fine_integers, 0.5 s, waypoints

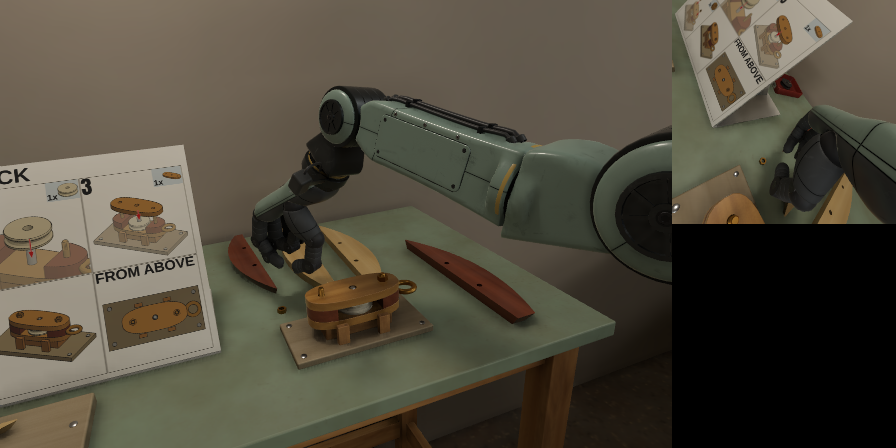R 722 -304 72, -1 -1 -100, 96 -27 -1, 9, tips 22 36 129, 23 77 131, 8 52 89, -13 49 80. Base. Camera 416 232 378, 36 -86 -36, -93 -36 -6
72170,-30409,7205,25055,18949,-190,923,2248,3593,12864,2337,7650,13091,825,5202,8896,-1332,4856,7967,0,0,0

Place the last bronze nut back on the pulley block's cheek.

74165,-30452,3757,21257,23107,12,909,2170,3545,12868,2328,7629,13089,822,5208,8913,-1330,4855,7977,-12,0,-1
